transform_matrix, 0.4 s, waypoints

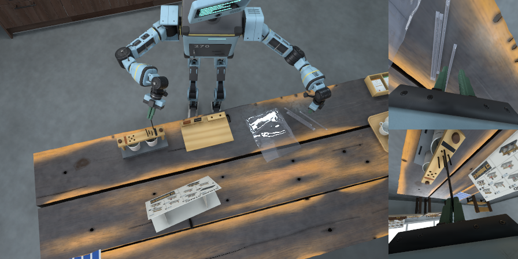R 604 -343 1114, 63 -31 -72, 43 90 -1, 5. L 413 676 847, 0 0 -100, -78 62 -1, 26. Base. Camera 1390 -88 2741, -40 0 -92, -1 100 0
right matrix: -0.650 0.430 0.627 0.604 0.302 0.903 -0.306 -0.343 -0.697 -0.010 -0.717 1.114; gripper: 0.005
left matrix: -0.624 -0.781 0.004 0.413 -0.781 0.624 -0.005 0.676 0.001 -0.006 -1.000 0.847; gripper: 0.026
base: 0.000 0.000 0.000

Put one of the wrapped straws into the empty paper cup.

right matrix: -0.650 0.430 0.626 0.604 0.302 0.903 -0.306 -0.347 -0.697 -0.010 -0.717 1.111; gripper: 0.000
left matrix: -0.624 -0.781 -0.003 0.410 -0.781 0.624 -0.002 0.672 0.003 0.001 -1.000 0.839; gripper: 0.021
